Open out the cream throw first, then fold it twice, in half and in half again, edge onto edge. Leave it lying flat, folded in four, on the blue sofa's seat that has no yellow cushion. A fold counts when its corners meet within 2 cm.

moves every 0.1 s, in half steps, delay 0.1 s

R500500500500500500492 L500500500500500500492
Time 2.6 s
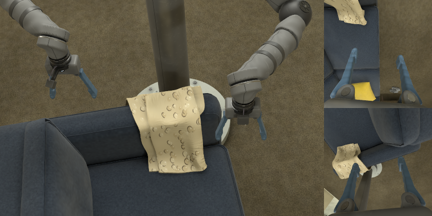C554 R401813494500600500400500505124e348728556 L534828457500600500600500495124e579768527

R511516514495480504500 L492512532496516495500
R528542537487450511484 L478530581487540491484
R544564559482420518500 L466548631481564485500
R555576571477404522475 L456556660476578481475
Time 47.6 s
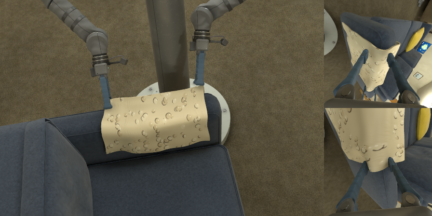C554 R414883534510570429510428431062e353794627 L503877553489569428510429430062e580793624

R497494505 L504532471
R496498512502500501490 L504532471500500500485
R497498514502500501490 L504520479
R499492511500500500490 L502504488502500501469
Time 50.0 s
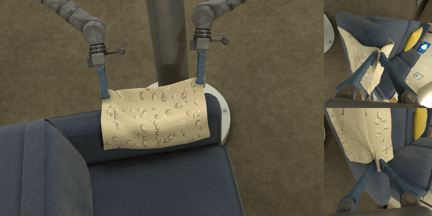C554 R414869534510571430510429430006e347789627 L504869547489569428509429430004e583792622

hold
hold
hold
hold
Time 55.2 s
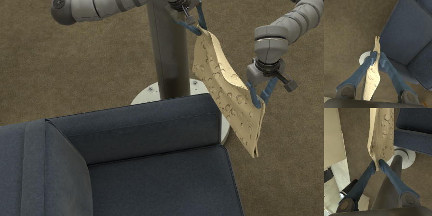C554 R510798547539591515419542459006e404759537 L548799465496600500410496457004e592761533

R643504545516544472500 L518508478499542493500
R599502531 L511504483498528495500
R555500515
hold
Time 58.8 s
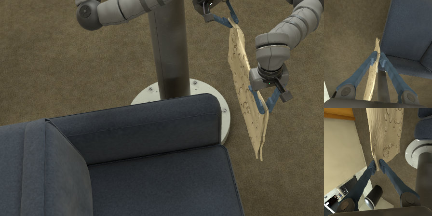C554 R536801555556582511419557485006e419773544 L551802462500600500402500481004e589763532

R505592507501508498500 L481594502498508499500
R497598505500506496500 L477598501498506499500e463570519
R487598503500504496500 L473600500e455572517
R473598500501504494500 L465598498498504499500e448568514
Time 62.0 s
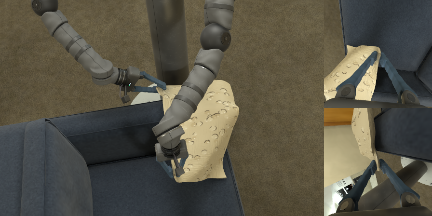C554 R469873546582556511445583492006e365797592 L479875452501600499401501486004e518785522

hold
hold
hold
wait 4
R499500502501500498500 L497528501493500505500
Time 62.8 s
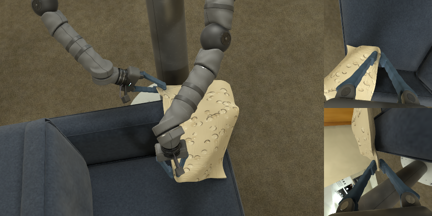C554 R469873546582556511445583492006e365797592 L479875453501600500401501486004e518785522

R497502501 L495558504485500508500
R496504503502500496500 L494584508478500511500
L492592507475500514500
R496504503500500496500 L494594508476500517500
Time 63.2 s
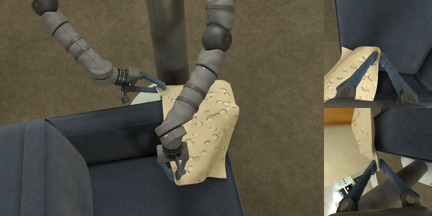C554 R469874547583555511446584493006e365797592 L478886453496600491401495486004e520789526

R496504503500500496508 L495590506478498516510
R496500503 L495566504483498511500
R497496505501500498523 L493536501489498508524
R498490504 L492512498494500503500
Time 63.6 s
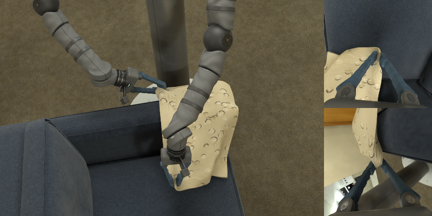C554 R469874547584553511447585493019e366798593 L478896454490598482402488486005e521793529

R494496503500500500517 L493502501497500501532
R495494502 L493498501
R487498504499500502511 L493490501500500500507
R473490513495502509500 L494456503504496502500
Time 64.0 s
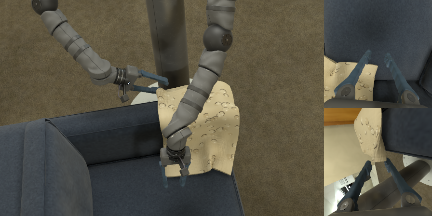C554 R469872548584552512448585493046e364797594 L477897454489598481402487486048e520793530

R458484525487502516506 L496416507508492502506
R449478537480500521500 L504388518510484503500
R448476540472496524500 L513382531512480504500
R455478535458488528500 L529392553512472508500
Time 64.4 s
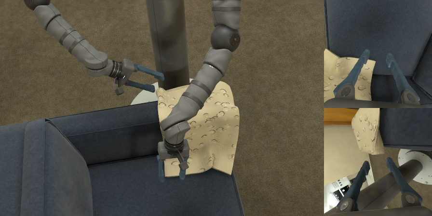C554 R461869552579562506440578485056e355792598 L476883457489598484403486479056e530796533

R463482533448478531500 L546404576512464511503
R471488526436468537500 L562418597513456514500
R478490520428460539504 L573426612512452515500e610538595
R481492515423458541500 L579432622512448515500
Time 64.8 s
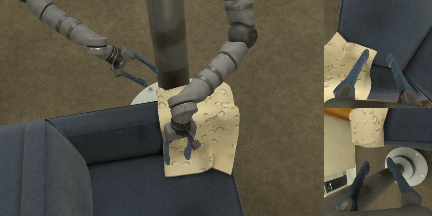C554 R457867557568574497432561460056e349788602 L483870467486598486409482462059e542800540

R483492511420456542505 L581434625511446517500
R483492511419456544500 L583436626513446518500
R484490510419456544503 L583438626513446518503e608500612
R486490509422458543500 L581444630509448518500e607492625
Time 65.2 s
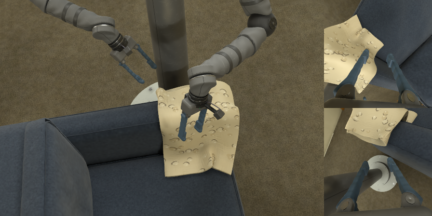C554 R454866560553582478437521425062e349789610 L495860486480597486426476437059e560804556

R486492509423458541500 L578452633504448518500e603484645
R491496509428460539500 L576470636493450521500e598474681
R496502507432464537500 L574486640484450521500e611444699
R502506505438466533500 L570500642473452522500e621408707
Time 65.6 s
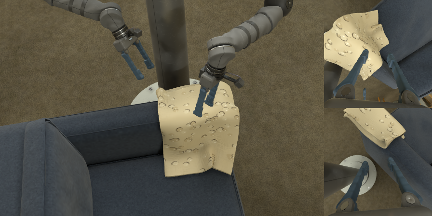C554 R452865561541578453459470414062e351792622 L509853510474594478453468418062e580801587

R504512505441468530500 L569508641464454522500e618372703
R504514505442468529500 L562512640459458522500e585362710
R506514505443470527500 L558512640457460523500e524368737
R506512505451474524500 L550510625460466520500e472390729
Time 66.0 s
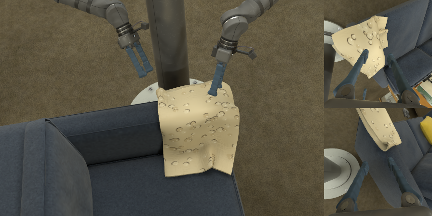C554 R452867562539569439478443421062e353794627 L518854528472586457476450417062e594787611

R506508505464480517500 L540506597469474513500e447420684
R504506502476486512500 L529506567478482509500e444446631
R502504501483492507500 L518508548484488505500
R502504501486494506500 L514508539487490504500
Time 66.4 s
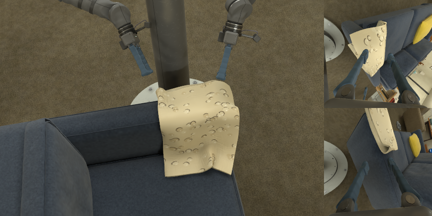C554 R453869562540559430493426433062e355795631 L525856544473574439493435425062e588771645

R502502501486494506500 L513508536487492504500
R502504501486494506500 L516510535487490503500e463476550
R502504501486494506500 L517510533487490503500e498472521
R502504501488494505500 L513512536489490503500e530474491
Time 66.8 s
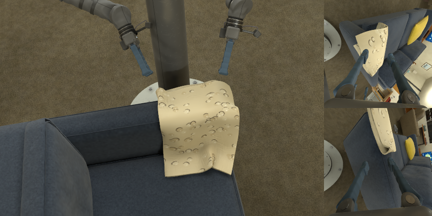C554 R453869563540556427497421438062e356796632 L527857549475570433497430428062e582768652

R500504500488496505500 L507514535487494504500e549478471
R500504500487496503500 L503514533485496503500e538486475
R500504500487496503500 L502514530482496504500e518494487
R500504500487496503500 L500514530482496504500e500500500
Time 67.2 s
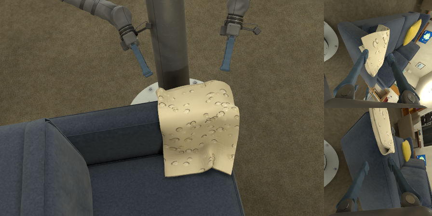C554 R454870563541552425501417444062e357796633 L528859554476565427501425433062e587765650

R502504501487496503500 L500516531483496502500e495504502
R502506501485496503500 L499526540478496502500e500514491
R501508498478498502500 L497540553468496501500e496536478
R501510498474498502500 L493552566459496501500
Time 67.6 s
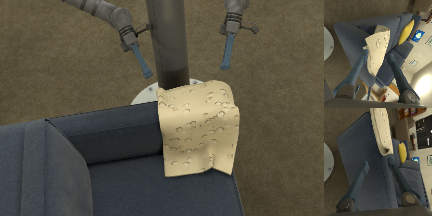C554 R454871563542547422503413450062e358797634 L529863560478557421503419441062e587765650

R500512500470498500500 L486558574450498501500
R500510500473496500500 L480550569456500502500
L482532547470502502500
hold
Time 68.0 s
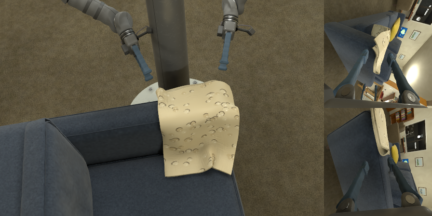C554 R454872563543534416504407464062e362800634 L527872571479534408504407464062e579777647

R500500500496500500500
hold
hold
hold
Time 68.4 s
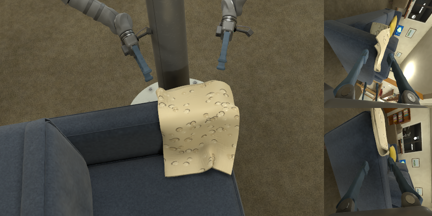C554 R454872563543532416504406466062e362800634 L526873573478532408504406466062e578779646

R527494482511494513506e496502473
R556488470526486525500e499504454
R583482457534480534512e511512440
R592488457540478536500e526522423
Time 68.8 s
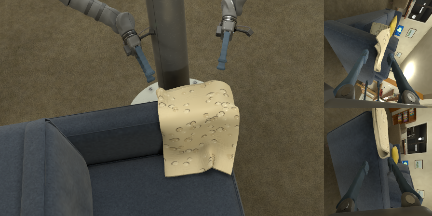C554 R458872559542541419512409460066e362800631 L527873572478532408504406466062e578779647

R593494456542476535500e543528400
R587512453542478533500e558530384
R578532450541482530500e571528379
R561542455533488524500e569522396
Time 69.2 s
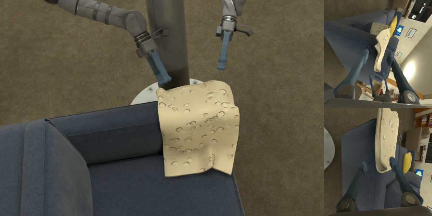C554 R472871551541564435533423445074e367804618 L527873573478532408504406466062e578779647

R543544459525492517500
R526540471517496511500
R513538480
R506534485
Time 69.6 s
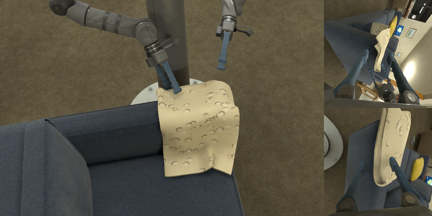C554 R479878545536576446542435437074e377807604 L527873572478532408504406466062e578779647

R502532488
R493524492
R485516499
R478506504
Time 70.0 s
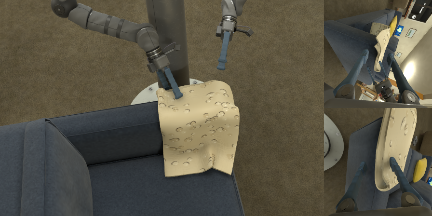C554 R479882543536576447542436436074e379807601 L527873572478532408504406466062e578779647

R472504506
R471504508
R471504508
R470504509
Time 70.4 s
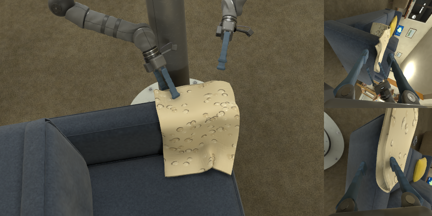C554 R476882544537576447543435437075e377807602 L527873572478532408504406466062e578779647

R469504509
R476504508
hold
hold
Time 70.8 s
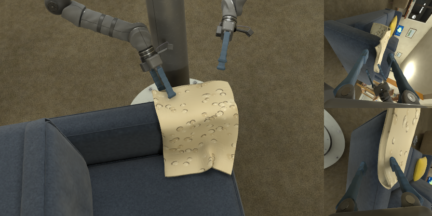C554 R472883545537576447543435437075e373805604 L527873572478532408504406466062e578779647

hold
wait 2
R494490511502502501496
R493474519499500502493
R493462523495498504500
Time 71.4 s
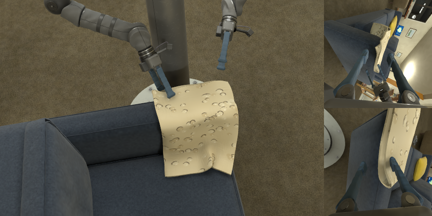C554 R471882545536576447543435437075e373805604 L527873572478532408504406466062e578779647

R491458522489496508496
R485462517478490516500
R479466514467484524496
R473468509456478533500e487496520
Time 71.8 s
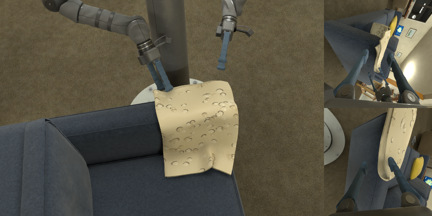C554 R469876549534575443548434442062e370804608 L527873572478532408504406466062e578779647

R469470504447474538497
R467472503440470541500
R465472502439470543497
R467472503439470543500
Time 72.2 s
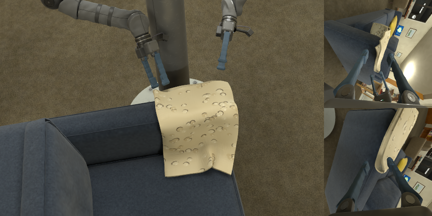C554 R465871550529563428568433470055e367804611 L527873572478532408504406466062e578779647

R465472502439470543497e483490502
R467472503439470543500
R469474504440470541500
R478480504458478530500
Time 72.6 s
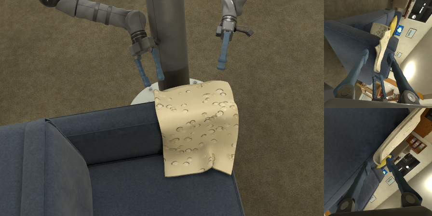C554 R460868550529547416583445498052e365802612 L527873572478532408504406466062e578779647

hold
R497494501490494506500
hold
R500500500497500501500
